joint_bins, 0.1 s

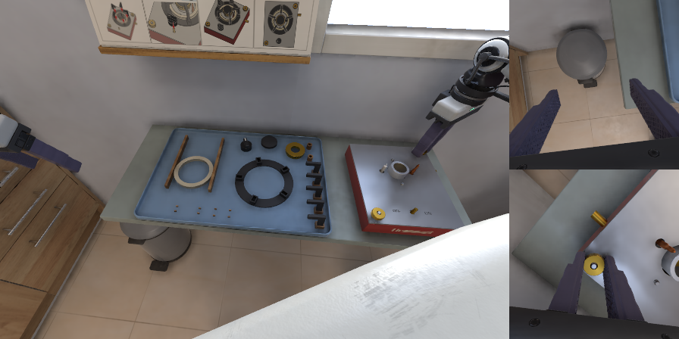R joints 43 83 -48 77 -94 84 -17, 385 -611 69, 0 0 -100, -15 99 0, 25. L joints 95 51 -97 85 -89 69 -171, 590 286 144, 28 -13 -95, -44 -90 0, 93. Torso joints 344. Base. Head -20 52. Camera 140 -26 526, 58 -21 -79, -34 -94 0

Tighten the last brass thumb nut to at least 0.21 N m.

128 128 128 128 128 128 128 70 128 128 128 128 128 128 128 186 128 128 128 128 128 128
